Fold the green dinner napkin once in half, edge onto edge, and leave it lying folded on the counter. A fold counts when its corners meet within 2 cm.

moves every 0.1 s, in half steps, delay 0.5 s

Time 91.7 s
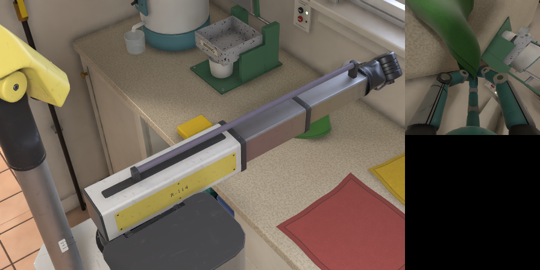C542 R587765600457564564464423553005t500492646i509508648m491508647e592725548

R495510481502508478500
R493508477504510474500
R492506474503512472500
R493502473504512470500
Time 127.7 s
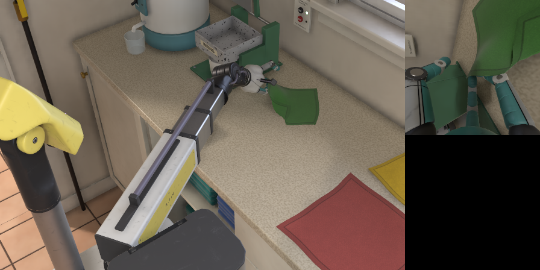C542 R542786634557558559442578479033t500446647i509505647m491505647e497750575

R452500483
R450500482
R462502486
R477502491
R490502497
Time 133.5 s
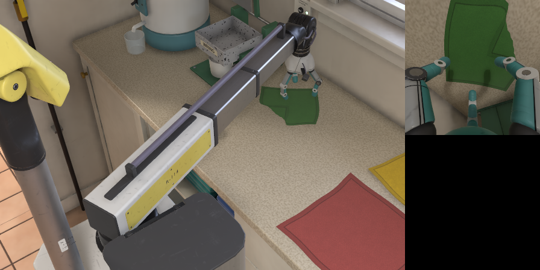C542 R567787621501600501411500546092t500446647i547527647m453527647e551725600

hold
Rt500504500i497498500m503498500
hold
Rt500503500
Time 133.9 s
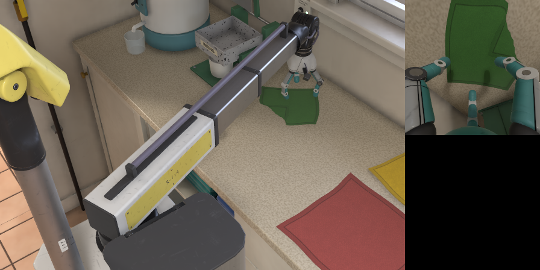C542 R567787621499600500412500548092t500446647i547527647m453527647e553725601

hold
hold
hold
hold
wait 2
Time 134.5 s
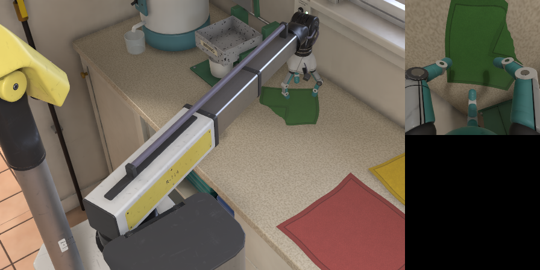C542 R567787621500600500412500548085t500449647i544525647m456525647e553725601

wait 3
R500502500
hold
R500504500
R500504500
R500506500
R500506500
R500508500
R500508500
R500508500
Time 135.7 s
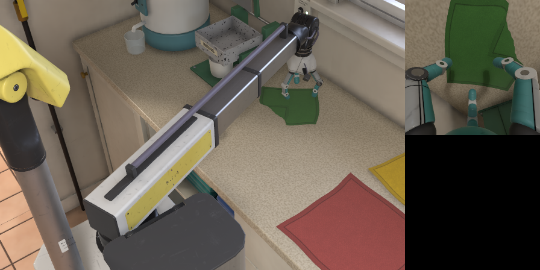C542 R567788621500600500412500548085t500449647i544525647m456525647e553726601

R500508500
R500510500
R500512500
R500512500
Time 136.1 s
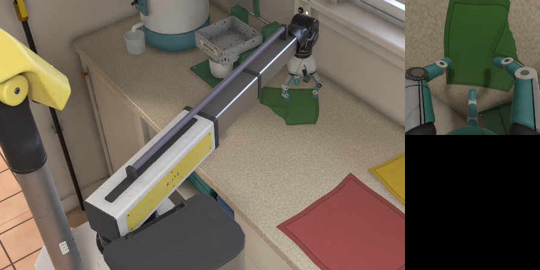C542 R567789621500600500412500548085t500449647i544525647m456525647e553727601

R500510500
R500510500
R500510500
R500510500
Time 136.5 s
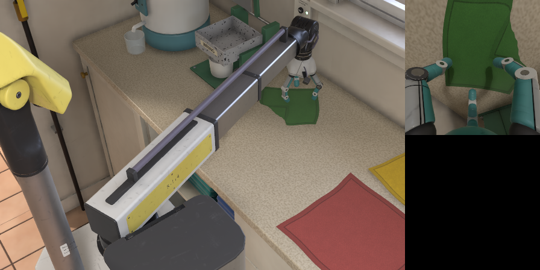C542 R567791621500600500412500548085t500449647i544525647m456525647e553730601

R500510500
R500510500
R500510500
R500510500
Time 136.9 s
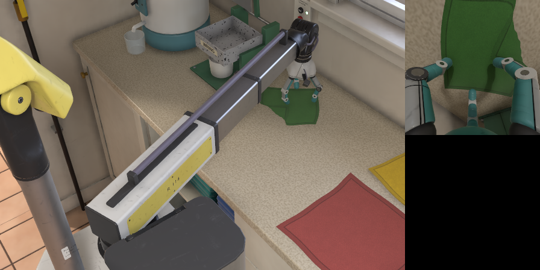C542 R567793621500600500412500548085t500449647i544525647m456525647e553731601

R498508499
R500508500
R502500501e500498500
hold
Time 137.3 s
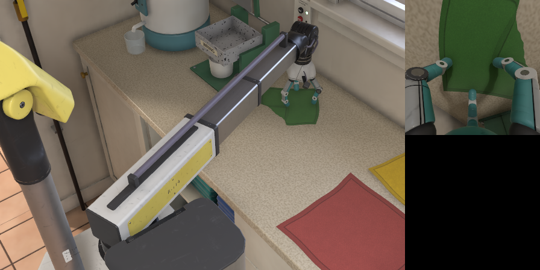C542 R568796621500600500412500548085t500449647i544525647m456525647e553734601

hold
hold
hold
hold
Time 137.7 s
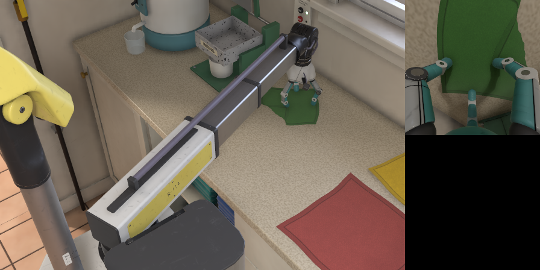C542 R567796621499600500412499548085t500449646i543525646m455525646e553735601

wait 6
R500502500
hold
hold
hold
Ri511506500
hold
Ri511506500
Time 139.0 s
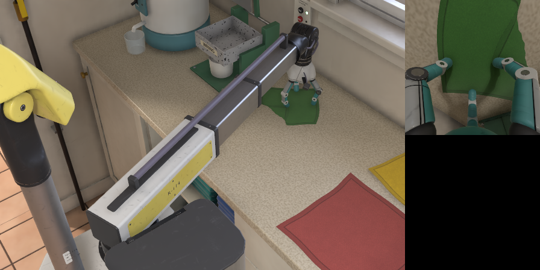C542 R567796621499600500412499548085t500450647i544525646m455525646e553735601

Ri509505500
Ri507504500
Ri506504500
Ri506503500
Ri506503500
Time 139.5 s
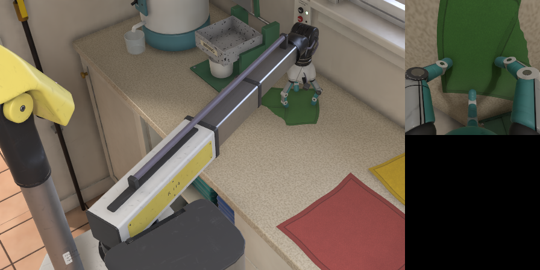C542 R567796621499600500412499548089t500450647i549528646m455525646e553735601

hold
hold
hold
Ri504502500
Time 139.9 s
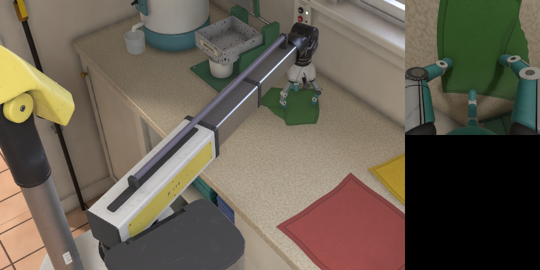C542 R567796621499600500412499548093t500450647i554532646m455525646e553735601

Ri505503500
hold
Ri505503500
Ri505503500
hold
Ri505503499
Ri505503499
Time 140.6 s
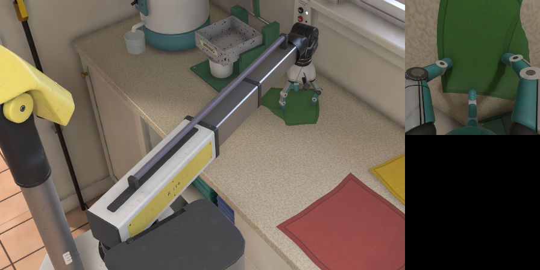C542 R567796621499600500412499548097t500450647i560534647m455525646e553735601

Ri505503499
Ri504502499
Ri504502499
Ri504502499
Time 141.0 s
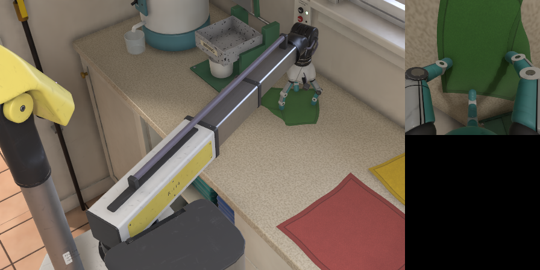C542 R567796621500600500412499548100t500450647i564537647m455525646e553735601

Ri504503499
Ri504503499
Ri504503499
Ri504502499
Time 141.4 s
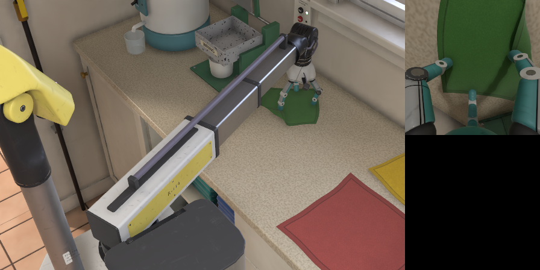C542 R567796621500600500412500548104t500450647i568539646m455526646e553735601

hold
hold
hold
R499502502500500500500
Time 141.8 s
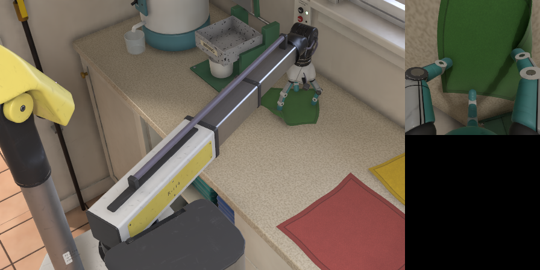C542 R567796621500600500412500548107t500450647i573541645m455526646e553735601

R499502502501500498500
R499500502501500498500
hold
hold
hold
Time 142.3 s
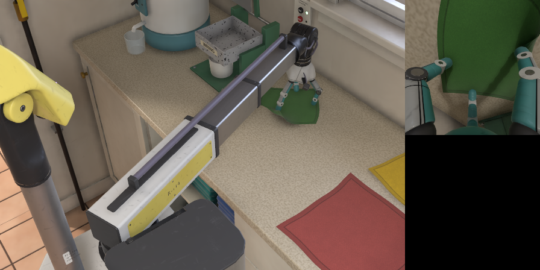C542 R567796621500600500412500548110t500450647i577544644m455526646e552735601

hold
hold
R500488500e498488499
R500472500e498472499
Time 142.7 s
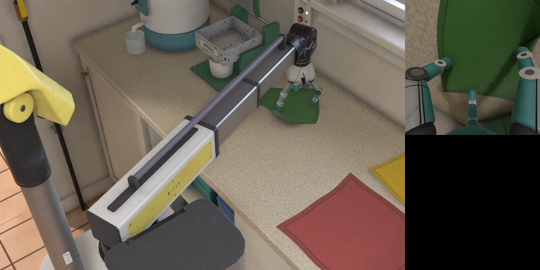C542 R567796621501600501412501548110t500449647i577544644m456525646e552735600

R500454500e498458499
R500448500e498452499
R500514500e500488500
Re500528500
hold
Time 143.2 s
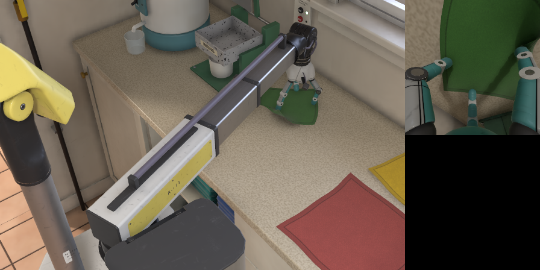C542 R567795621501600501412500548110t500450647i577544644m456525646e552734600

hold
hold
hold
hold
